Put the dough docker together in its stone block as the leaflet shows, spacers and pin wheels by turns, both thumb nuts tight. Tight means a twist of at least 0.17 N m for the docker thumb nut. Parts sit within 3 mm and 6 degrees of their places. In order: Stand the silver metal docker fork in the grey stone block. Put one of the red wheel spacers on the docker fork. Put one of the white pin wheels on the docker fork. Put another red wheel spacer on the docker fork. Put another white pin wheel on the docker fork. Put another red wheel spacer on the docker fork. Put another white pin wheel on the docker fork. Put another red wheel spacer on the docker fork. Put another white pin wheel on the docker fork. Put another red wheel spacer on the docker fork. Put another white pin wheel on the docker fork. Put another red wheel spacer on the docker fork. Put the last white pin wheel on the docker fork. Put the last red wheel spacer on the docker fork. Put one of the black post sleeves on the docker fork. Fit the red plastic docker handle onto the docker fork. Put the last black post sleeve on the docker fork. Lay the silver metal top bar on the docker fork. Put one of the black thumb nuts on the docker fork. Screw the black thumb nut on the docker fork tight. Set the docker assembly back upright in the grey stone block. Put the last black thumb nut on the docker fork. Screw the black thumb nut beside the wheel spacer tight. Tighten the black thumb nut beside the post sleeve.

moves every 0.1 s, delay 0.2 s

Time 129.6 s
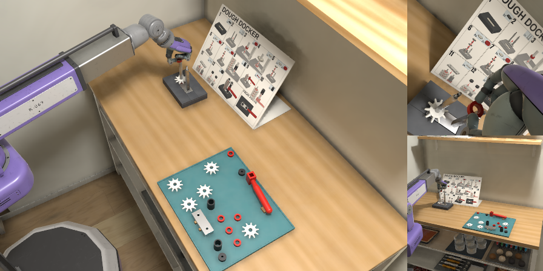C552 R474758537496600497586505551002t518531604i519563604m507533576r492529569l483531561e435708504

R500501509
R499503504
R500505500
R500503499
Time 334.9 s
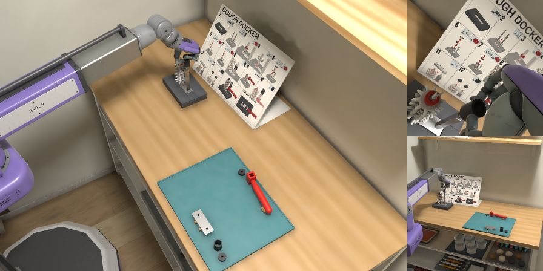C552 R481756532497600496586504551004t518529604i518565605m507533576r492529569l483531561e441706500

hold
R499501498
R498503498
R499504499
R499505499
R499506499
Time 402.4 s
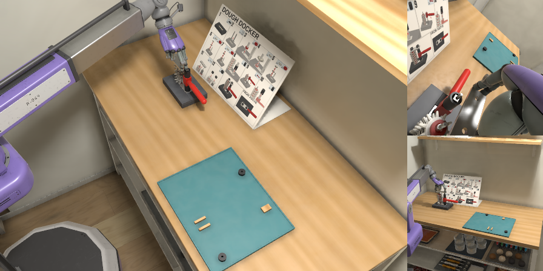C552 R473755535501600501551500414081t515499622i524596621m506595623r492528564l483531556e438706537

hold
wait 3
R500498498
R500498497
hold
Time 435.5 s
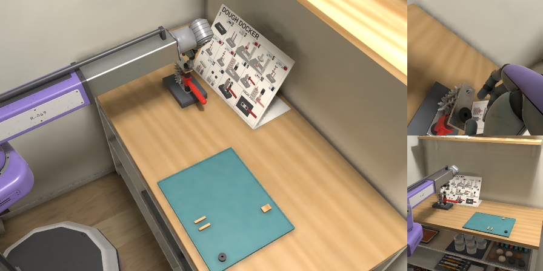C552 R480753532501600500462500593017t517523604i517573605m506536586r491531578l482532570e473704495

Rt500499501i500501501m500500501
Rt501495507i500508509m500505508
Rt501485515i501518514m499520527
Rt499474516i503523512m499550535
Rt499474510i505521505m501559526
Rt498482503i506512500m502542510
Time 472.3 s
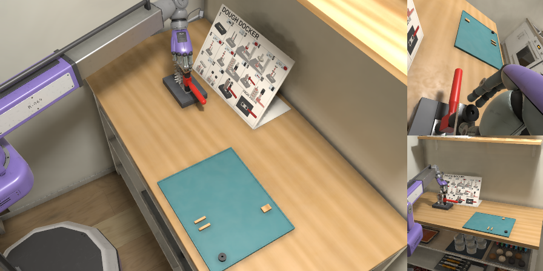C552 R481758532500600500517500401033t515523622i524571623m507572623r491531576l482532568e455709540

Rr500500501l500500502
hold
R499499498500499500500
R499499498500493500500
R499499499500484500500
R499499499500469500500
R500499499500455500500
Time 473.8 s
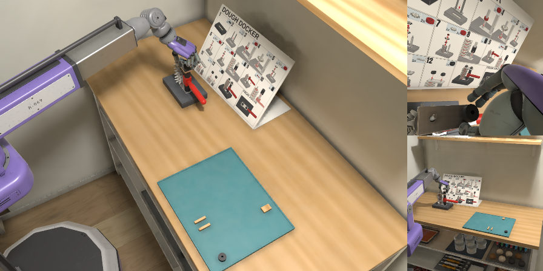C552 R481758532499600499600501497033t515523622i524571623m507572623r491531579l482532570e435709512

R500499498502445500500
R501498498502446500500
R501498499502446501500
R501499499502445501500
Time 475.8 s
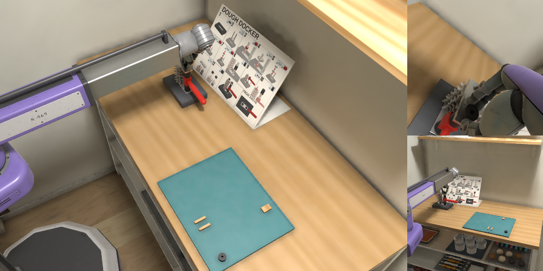C552 R480758532500600499458501591020t515530623i524564623m507565623r491531579l482532570e474709495

Rt501511497i499494499m499496498r500499496l501499497
Ri499495499l502499496
R499498499r500499496
Rr500499496l502500496
Rr500499496l501499496
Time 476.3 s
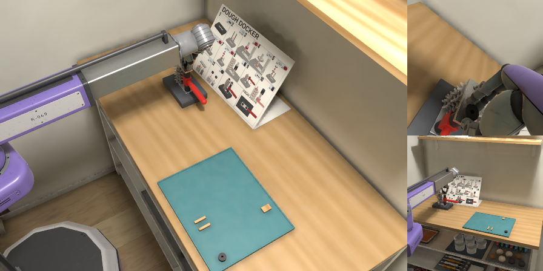C552 R480758532500600499458501591018t515531622i524564623m506564623r492531576l483531568e474709495

Rr500499496l501499496
R499498500r500499496l501499496
Rr500499496
Rr500499496
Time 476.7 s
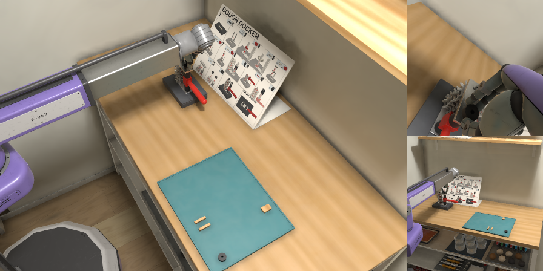C552 R480758532500600499458501591018t515531622i524563623m506564623r492529572l484530562e474709495

Rr500499496l500501499
hold
R499498499500501500500
R499499499501507500500i499495499r500500497l500501499
R499499499501515500500
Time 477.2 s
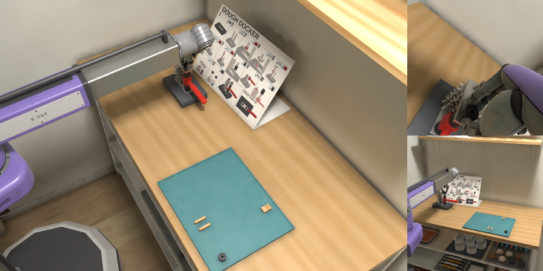C552 R480758532500600499458501591018t515531622i524563623m506564623r492528567l484530558e473709496

R499499499500527500500
R499498499500535500500
R499498499500540500500i499495499m500495498r500501498
R499498499500541499500t502511497i499494499m500494498
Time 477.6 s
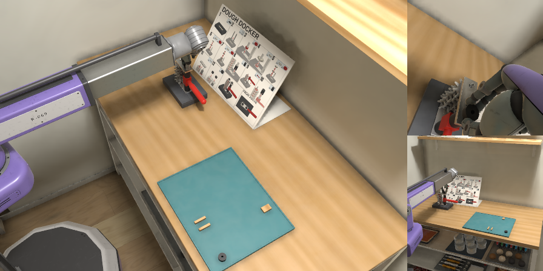C552 R480758532500600499484501599018t514531622i524563623m506564623r492528565l483531557e469709493

R500499499500541499500t502512497
R500499499500540499500
R500498499500541499500
R499498499500540499500t503512496
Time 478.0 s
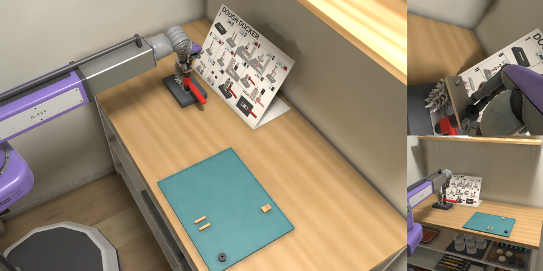C552 R480758532499600499540501592017t514531622i524563623m506564623r492529564l483531557e454709491

R500499499500541499500
R500499499500541499500
R499499499499540499500
R499499498499540499500
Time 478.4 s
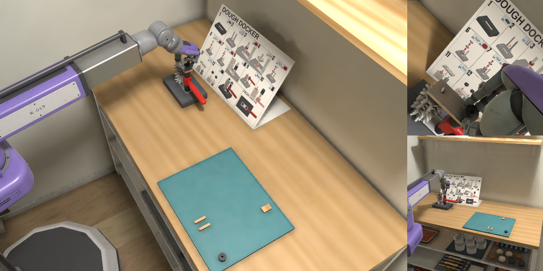C552 R480758532499600500583501556017t514531622i524563623m506563623r492529564l483531557e441709496

R500499498499541499500
R500499499499542500500
R500499499499541500500
R500499499499541500500
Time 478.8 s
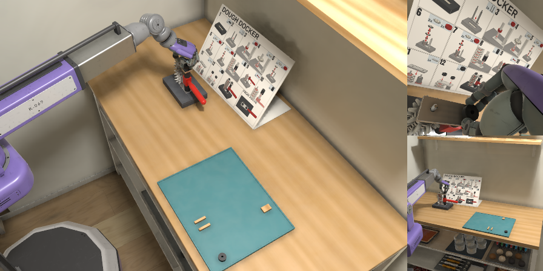C552 R480758532499600501600501503017t514531622i524563623m506563623r492529564l483531557e435709508

R500498499499541500500
R500498498499541500500
R500499499499540500500
R500499499499541500500
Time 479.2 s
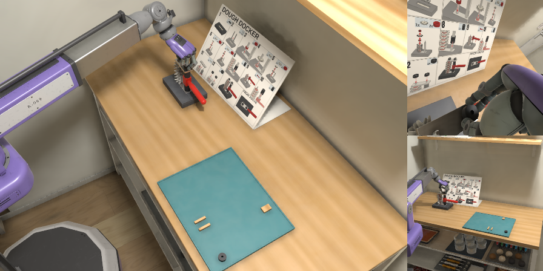C552 R480758532500600501586501449017t514531622i524563623m506563623r492529564l483531557e437709523

R500498498499541501500
R500498498499540501500
R500498498499533501500
R500498499499525501500
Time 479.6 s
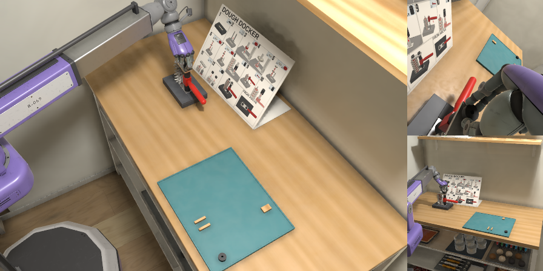C552 R480758532500600501545501411017t514531622i524563623m506563623r492529564l483531557e446709535

R499498498500514501500
hold
Rt503512496i498493498r499500498
hold
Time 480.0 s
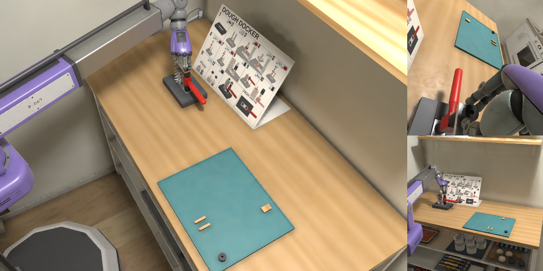C552 R480758532500600501517501401017t514531622i524563623m506563623r492529564l483531557e454709540

hold
hold
hold
R501498498
hold
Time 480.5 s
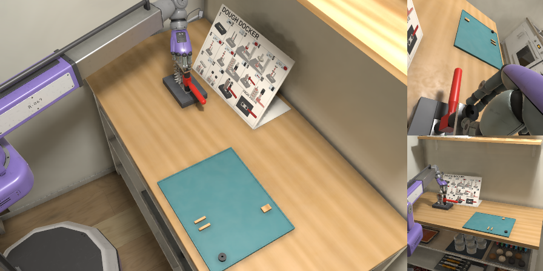C552 R480758532500600500517501401017t515531622i523563623m506563623r492529564l483531557e455709540

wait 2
Rt501506499i500497500m500497499r500500499
Rt499500500i500499500m500499500r501500500l501500500
Rt500499500i500501500m500501500r499500500l499500500
R500499499r499500500l499500500
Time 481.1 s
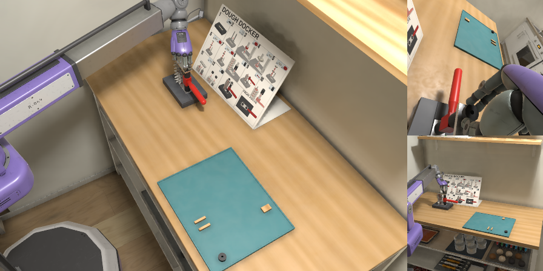C552 R480758532500600501517501401017t515531622i523563623m506563623r492529564l483531557e455708540

Rt501500500i500502500m500502500l500500501
Ri500502500l501500500
Rt500495499i500505500m500505500l501500501
Rt500494499i500506500m500506500r500500503l501500505
Rr500502509l500500509
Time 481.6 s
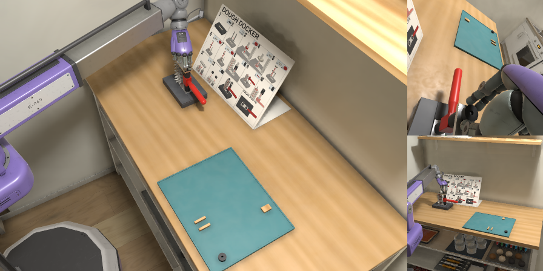C552 R481758532500600500517501401022t515528623i524565623m506565623r491529565l482531557e455708540

Rt500499500l500499508
Rr500501506l500501507
Rr500501503
Rr500501503l500502504
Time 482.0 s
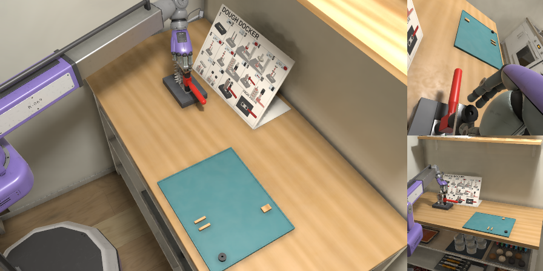C552 R481758532500600500517501401033t514523622i524571623m506571623r491530573l482531564e455708540

Rr500501503
hold
Rl500500502
hold
R499499499500499500500
R500499499500493500500
R500499499500484500500
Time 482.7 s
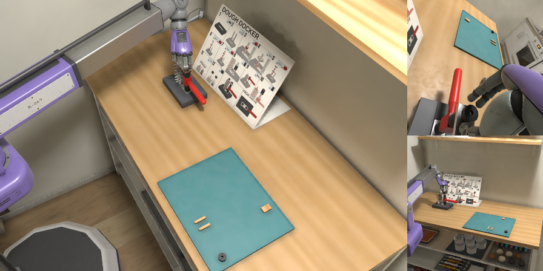C552 R481758532500600500517501401032t515524622i524571623m506571623r491531578l482532570e455708540

R500499499500468500500
R499499499500454500500
R499499499500447499500
R500498498501446499500
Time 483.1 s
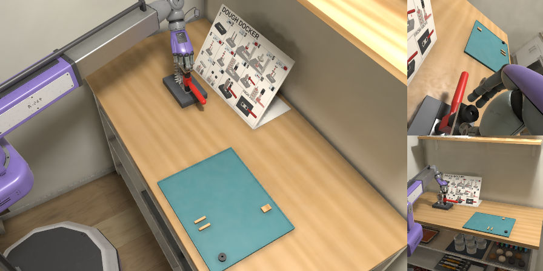C552 R481758532499600500539501408032t515524622i524571623m506571623r491531578l482532570e450709538

R500498498501445499500
R500499498501445499500
R499499498501445499500
R499499497501445500500
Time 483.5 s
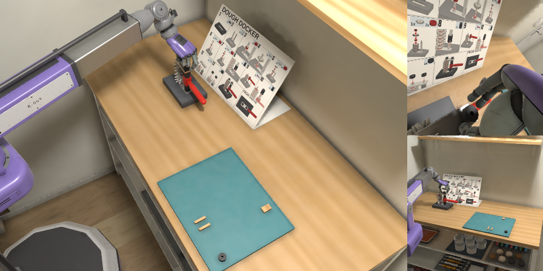C552 R481758532499600499592501460032t515524622i524571623m506571623r491531578l482532570e437709522

R499498498501446500500
R500498498502446500500
R501499498502446500500
R501499498502445500500
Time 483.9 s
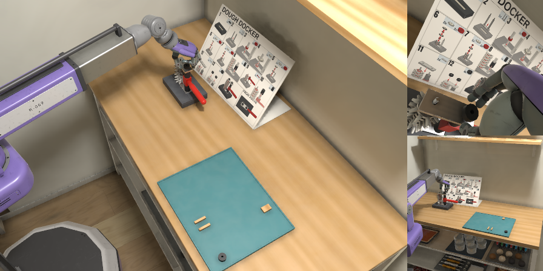C552 R480758532499600498594502535032t515524622i524571623m506571623r491531578l482532570e437709503

R501499499502445500500
R500498499502445501500
R500499499501444501500
R500499499501446501500
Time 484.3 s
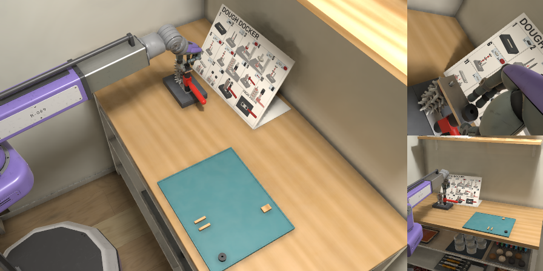C552 R480758532501600498544501590032t515524622i524571623m506571623r491531578l482532570e450709492

R500499499501455501500
R501498499501467502500
R500498499500482502500
R500498499500493501500
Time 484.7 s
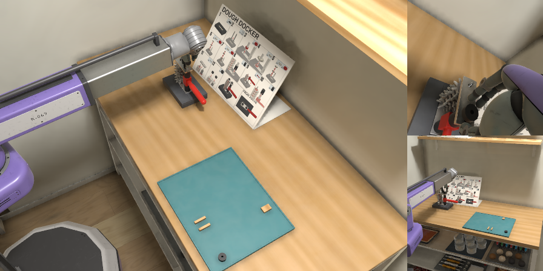C552 R480758532502600500473501596032t515524622i524571623m506571623r491531578l482532570e469709493

R499499499
hold
hold
hold
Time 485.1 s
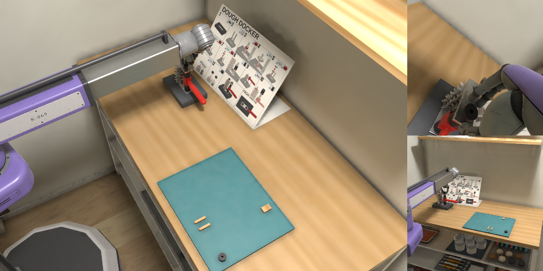C552 R480758532501600500458500591032t515524622i524571623m506571623r491531578l482532570e474709495

hold
R499499499
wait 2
R499499499t500504500i500494500m501496500
Rt500505500i500493500m501495500
Ri500492499m500495500
Rt500504500i500492499m500494500
Rt500504500i500498500m500495500
